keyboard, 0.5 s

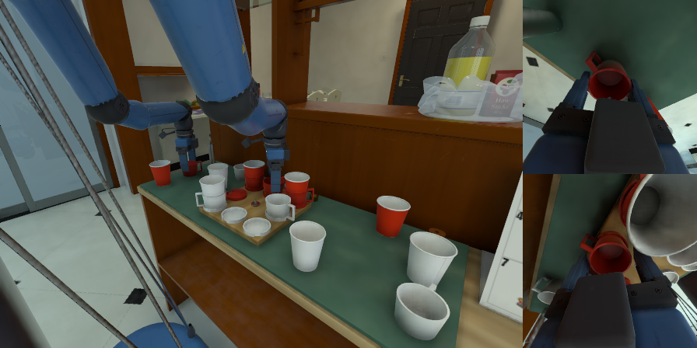R 37 320 701, 0 100 0, 4 0 -100, 82. L -310 339 929, -1 100 0, -11 0 -99, 70. Base. Camera 393, -1 38 92, 100 2 0

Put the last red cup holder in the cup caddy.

R> d1 r64 s1 L> d34 r64 s36 q15 x5
